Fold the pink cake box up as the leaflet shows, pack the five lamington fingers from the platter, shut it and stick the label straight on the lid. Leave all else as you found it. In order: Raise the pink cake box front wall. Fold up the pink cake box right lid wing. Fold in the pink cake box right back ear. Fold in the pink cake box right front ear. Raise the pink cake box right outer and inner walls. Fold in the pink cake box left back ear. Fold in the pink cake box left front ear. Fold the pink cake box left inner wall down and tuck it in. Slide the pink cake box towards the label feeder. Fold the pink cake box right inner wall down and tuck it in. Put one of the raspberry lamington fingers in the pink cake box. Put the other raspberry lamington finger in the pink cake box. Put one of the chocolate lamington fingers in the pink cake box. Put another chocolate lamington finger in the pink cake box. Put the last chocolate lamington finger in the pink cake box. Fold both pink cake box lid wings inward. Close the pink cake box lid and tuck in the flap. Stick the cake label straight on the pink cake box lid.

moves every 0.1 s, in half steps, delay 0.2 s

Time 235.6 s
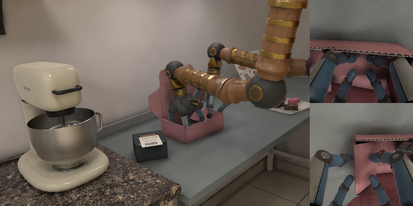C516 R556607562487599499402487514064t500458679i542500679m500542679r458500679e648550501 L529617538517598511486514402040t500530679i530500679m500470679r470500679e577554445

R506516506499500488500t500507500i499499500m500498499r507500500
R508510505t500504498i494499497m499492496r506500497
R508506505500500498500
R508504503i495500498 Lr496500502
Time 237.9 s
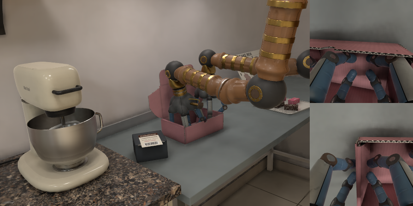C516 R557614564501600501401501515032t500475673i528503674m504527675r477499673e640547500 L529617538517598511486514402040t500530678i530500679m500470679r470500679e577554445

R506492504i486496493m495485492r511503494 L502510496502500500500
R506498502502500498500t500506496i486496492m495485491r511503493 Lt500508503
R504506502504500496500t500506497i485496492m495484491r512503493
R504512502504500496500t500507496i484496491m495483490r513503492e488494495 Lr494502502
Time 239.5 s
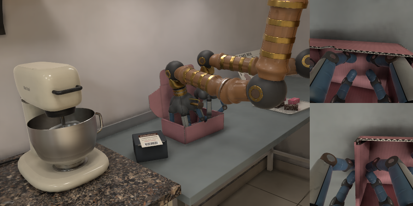C516 R557614564503600503401503515025t500475673i521506671m507520671r479495671e638547499 L529617538517598511485514402041t500530679i530500679m500470679r470500679e577554445

R498512498498500504500t500496501i511494503m496508502
R502512498498500504500t500503500i503496501m497497500r502501500
R506508500498500502500t500507499i498499499m499493499r508499499
R506502504t500508500m500498499r511499499
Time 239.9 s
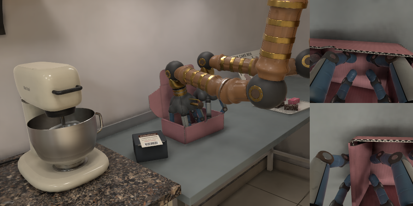C516 R556616563501600501401501515061t500460680i542501680m501541680r459501680e639547499 L529617538517598511485514402041t500530679i530500679m500470679r470500679e578554445

R508500503t500508500i497501499m500498499r509499499 Lt500507503
R508498503t500506497i486501495m499486495r512500495 Lr492501502
R508498503t500513492i474500489m499473488r521500488
R506496504t500517489i467500483m499466482r527500483
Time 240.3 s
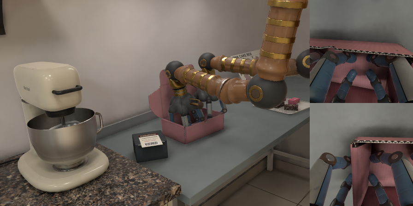C516 R557617563500600500401500515051t500468679i541500679m501538679r467500680e640547500 L529617538517598511485514402041t500530679i530500679m500470679r470500679e578554445

R506496504t500514492i474498487m498472485r523501486
R506496502t500511494i483496491m496481489r518503489
R504496500i493495497m495490495 Lr493501503
Rt500508497i494496499m496492497r514503493
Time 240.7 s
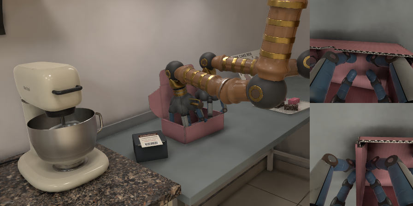C516 R558617564500600500401500515020t500479673i519503670m503518671r481497672e641548500 L529617538517598511485514402040t500530678i530500679m500470679r469500678e577554445

Ri494495499
Rt500508496m495491496 Lr494501503
Rt500508495i493494496r514503491
Rm494491495
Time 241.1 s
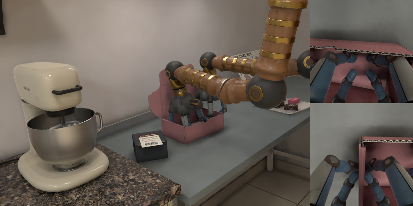C516 R558617564500600500401500515012t500483672i515502670m502514671r485497671e641548500 L529617538517598511485514402041t500530679i530500679m500470679r469500679e578554445

hold
Ri494493496m494492495r515504490
Rt500509494 Lt500506502
Rm493492495 Lr494500503
Ri494492496
R502502498504500496500i494492497 Lr495500503
R500506498506500494500m492493496r516504490
R500508498505500492500i495491497
R500512498507500490500t499510494r516504489 Lt500505503
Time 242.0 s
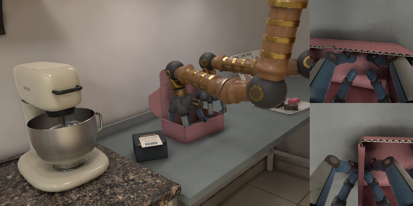C516 R558617564502600502401502515011t500483672i515501670m502514671r485497671e641547500 L529617538516598511485514402041t500531679i530500679m500470679r470501679e578554445

R502514498507500490500i495490497 L504512498r494499503
R502514498505500492500m491494497r516505489
R502514498 L504512498t500505502
R504514498502500498500t500507496i489499493m498487492r514504491 Lt500505502
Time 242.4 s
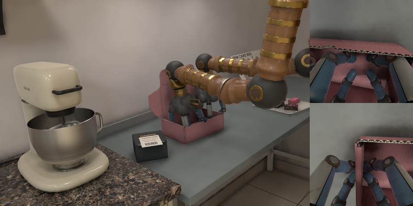C516 R558617564508599506401507515012t500483672i516501670m502514671r485496671e638546500 L529617538516598511485514402041t500530679i530500679m500470679r470500679e578554445

Lr494500502
hold
hold
Ri489497494m496488492r513504492
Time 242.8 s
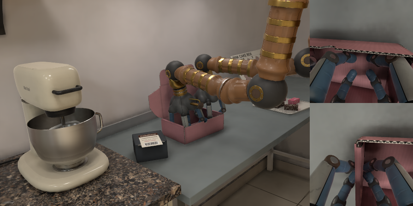C516 R558617564509599507401508515011t500483672i515502670m503514670r486496670e637546499 L529617538516598511485514402041t500530679i530500679m500470679r470500679e578554445

hold
R502508496
R502504496
R502500496500500500500
R502496498498500502500t500506497i490496494m496489493r512504493
R502490498t500505497i492496495m495490494r510504494
R502484498498500504500t500503498i494497497m497493496r507503496e498498494 Lt500504502
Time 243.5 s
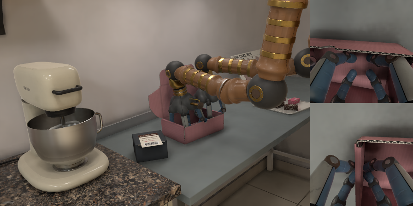C516 R558617564509599507401508515011t500483672i515502670m503514670r486496671e637546500 L529617538516598511485513402041t500530679i530500679m500470679r470500679e578554445

R502476498496500504500t500501499i498499499m499498499r503501499
R502468498496500504500t500501500i499500500m500499500r501500500
R502462500496500506500 Lt500505502
R502460502496500504500
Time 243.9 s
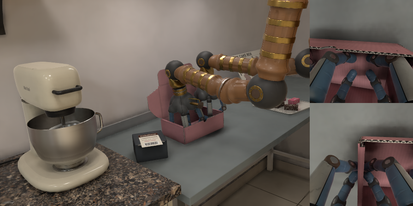C516 R558614564506600505401505515013t500482672i516503671m503515671r485496672e638546499 L529617538516598511486513402040t500529679i530500679m500470679r470499679e578554445

R502462500496500504500
R500464500m500498498
R500462498498500502500t500502498i498500498r502501498
R498462496496500502500t500503498m500497498
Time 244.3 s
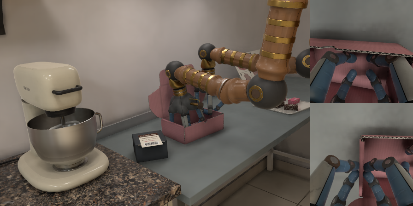C516 R558606564502600502401502515014t500482673i516503671m503515672r485496672e639547499 L529617538516598511485513402040t500530679i530500679m500470679r470500679e578554445

R494468494i498500499m500499499
R489478491498500502500t500495503i505499504m499506504r493502504e479490489
R483488487t500491505i509499506m498511506r489502506 Lr495500502
R481496485t500490506i511499507m498512507r488502507
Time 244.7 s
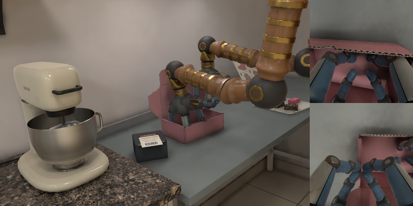C516 R557598563500600500401500514010t500484671i515502670m503514671r486497670e637546498 L529617538516598511485514402040t500530679i530500679m500470679r470500679e578554445

R485504487t500492504i509499505m498510505r491502505
R492510493i506499503r494501503
R498510498t500497501
R502504500m500502501
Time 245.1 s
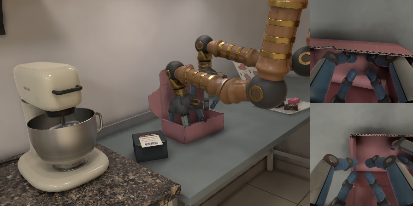C516 R553598560500600500401500514034t500473678i526501678m500526678r474499678e634544496 L529617538516598511485514402040t500530679i530500679m500470679r470500679e578554445

hold
Ri501500500m500501500r499501500
hold
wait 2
R502500502
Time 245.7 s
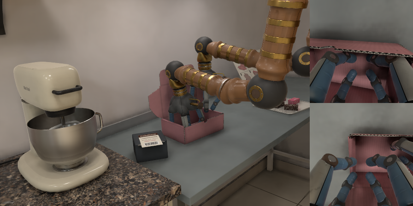C516 R553599560500600500401500514038t500471678i529500678m500529679r471500678e634544496 L529617538516598511485514402040t500530679i530500679m500470679r470500679e578554445

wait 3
R504502502
R506506502
R506510502
R504514502t500499501
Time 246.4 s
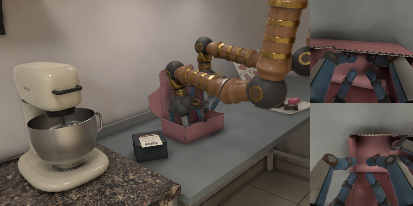C516 R553599561500600500401500514038t500471678i529500678m500529679r471500678e634544496 L529617538516598511485514402040t500530679i530500679m500470679r470500679e578554445

R502516502r499498501
R502518502t500497502
hold
R502516502t500496503r497497502
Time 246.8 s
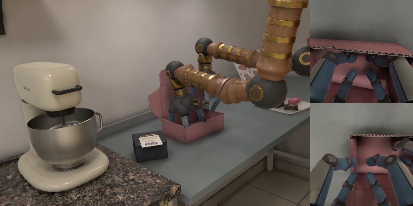C516 R553600561501600500401501514036t500473677i529500678m500529679r472502678e634544497 L529617538516598511485514402040t500530679i530500679m500470679r469500679e577554445

Rt500495503r497496502
Rr496496502
Rt500494503 Lt500505503
Rt500494504r495496502
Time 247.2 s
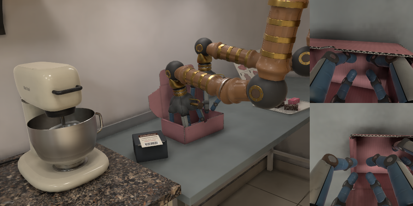C516 R553600560501600500401501514037t500473677i529500678m500529679r473501678e634544497 L529617538516598511485514402040t500530678i530500679m500470679r470500679e577554445

R504514502t500492504i502500500m500502500r493496502 L504508500t500501502i499500500m500502500r499500501
R506498502t500491504r492496502 L502494504500500500500t500496498i493500497m500508497r507500497
R512478501t500489504i503500500m500503500r491496502 L499474508t500490495i485500493m500516493r516500493
R524464506t500489502i504500500m500504500r493499501 L495444508502506502500t500483491i477500488m500523488r524500487
R541460511t500499499i502500500m500502500r500502499e516506503 L496422504504514502500t500489495i485500493m500515493r516500493
R566466524t500500497i505500500m500505500r498503499 L496416498506520500500t500507504i510500506m500490506r491500506
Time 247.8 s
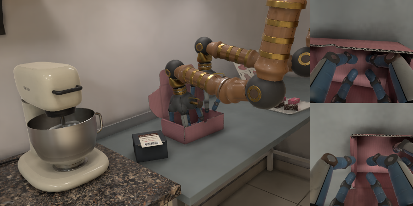C516 R554598561501600500401501514046t500465681i531500678m500531679r466497680e634545497 L528615539516598510485513402029t500526677i524500676m500477676r475500677e577554446

R586476535t500503498i503500500m500503500r500502499 L492420495506526500500t500508505i509499506m500492506r491500506
R595486540t500497499i506500501m500507501r495501500e558524530 L485438489508528497500t500499500i497499499m500503499r503500499
R595494542t500499500i503500501m500504501r498500500 L481456485512528497500t500503502i506500503m500494503r494500503
R591498542t500497500i505500500m500504500r496500500 L477468479514528497500
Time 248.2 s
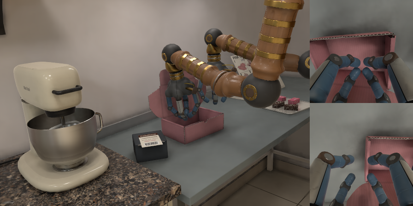C516 R567591566500600501401499514053t500463679i535500678m500535679r464500679e643549500 L526598539516598512471517406023t500523677i520500676m500481676r480500676e574553448

R585500539i503500500e563516540 L476474475512528497500
R568500530t500498500i503500500m500502500e548508527 L479480477510522497500
R553502521m500502500e522502505 L481486481508516497500
R547502517t500499500e501500484 L481490483506514498500m500499500
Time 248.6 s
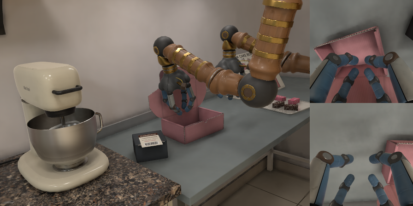C516 R586590575499600501401499514060t500460679i540500679m500539679r460500679e660554509 L521590535521596518452526416029t500525678i524500678m500476678r476500678e572553447

R545502515t500499500i501500500m500502500r499500500e488498471 L481492483506514498500
R551502517t500499500m500501500e479496461 L479490483506516498500
R557504520e473492460 L477488481508516499500e476496498
R560502522t500499500i501500500m500501500r498500500e470490464 L477486483508518499500e469494488
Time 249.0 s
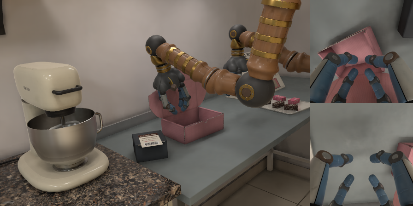C516 R596590580499600500401499514063t500459679i541500679m500541679r459500679e663554507 L517588531525595520443532424032t500526679i525500678m500475679r475500679e570552447

R558502522502502498500e468490472 L477488485508518499500e461492484
R558502522e467490478 L479488487508516497500e459492483
R556502523r500501500e467490484 L477486487508516497500e459492483
R564502528t500499500i501500500m500501500r499500500e459488489 L473482488510518499500e455488483
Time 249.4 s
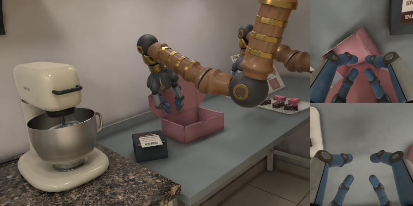C516 R608590585499600500401499515065t500458679i542500679m500542679r458500679e656552498 L512585528529593522433536435032t500526679i525500678m500474679r475500679e564551444

R578504533t500500499m500499500r501500500e449484493 L469476488512522499500e449486481
R587502539t500498500i502500500m500501500r499500500e444482504 L465472488514526499500
R587500541t500499500i500499500m500500499r500500499e441482516 L463470490516526501500e449482489
R587502541t500498500i502500500m500502500r498500500e466492530 L464472494518526501500
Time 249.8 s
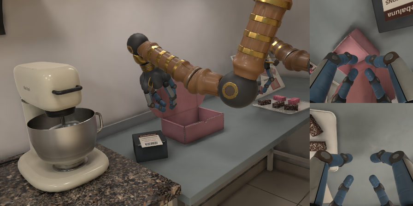C516 R623591591499600500401499515066t500457679i543500679m500543679r457500679e647549494 L506581526533591524425541448032t500526679i525500678m500474679r475500679e554549440

R587506541t500499500i501500500m500501500r499500500 L464472494518526501500
R589506540t500498500i502500500m500502500r498500500 L466470496516526501500
R589504542t500499500 L466468496516524501500e445474489
R585506541 L466470498516524501500e441470482
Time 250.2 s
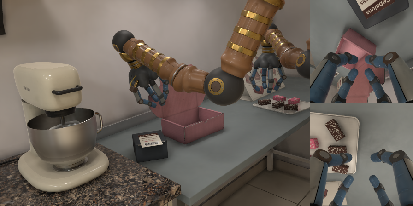C516 R641592600500600500401500515068t500456679i544500679m500544679r456500679e641548499 L497575524538588528417546470032t500526679i525500678m500474679r475500679e545545438

R583510539m500501500 L468470500516526501500e441468480
R581516539 L472470508518526503500e441464484
R581522541 L475472518518524505500e443462486
R579528539 L478472527516522507500e441460492
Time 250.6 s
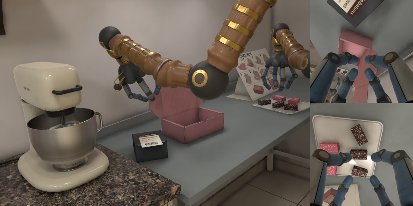C516 R659594609500600500401500515071t500455679i545500679m500545679r455500679e651552509 L489569524543585531412548493032t500526679i525500678m500474679r475500679e533539435

R577532537 L478472533514522507500e442456498
R562528530 L482476533512518505500e446456501
R546522523 L488482527510514503500e454460499
R527514512 L493490516
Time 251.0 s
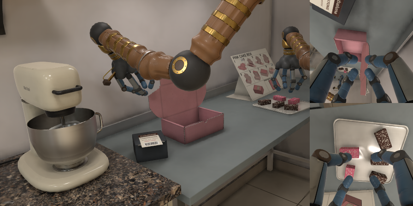C516 R676600618500600500401500515071t500455679i545500679m500545679r455500679e666554518 L484563530546583533411543515032t500526679i525500679m500474679r475500679e520531432

R512504503 L496494506504502502500
hold
hold
hold
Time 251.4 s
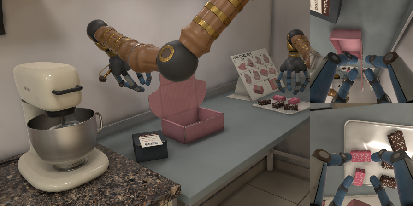C516 R683603622500600500401500515071t500455679i545500679m500545679r455500679e672555520 L481560535547582533412541523032t500526679i525500679m500474679r475500679e514525432

hold
R506508496t500501500i498500499m500499500r501500500
R510518493t500502500i498500500m500498500r502500500
R511528491t500504499i494500498m500495499r505500499
